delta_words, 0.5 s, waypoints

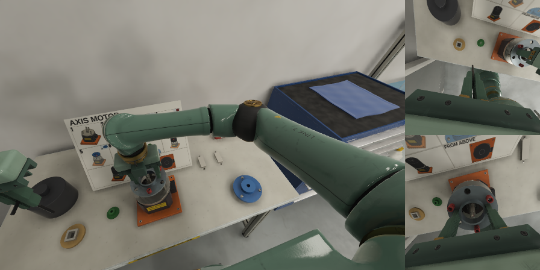R -176 456 254, 1 100 1, 95 -1 31, 58. L -347 318 124, 0 100 1, 95 0 31, 4. Base. Camera 629, 0 72 69, 100 0 0

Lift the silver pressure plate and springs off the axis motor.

R up 43 close 10 L right 0 close 4 B500500500
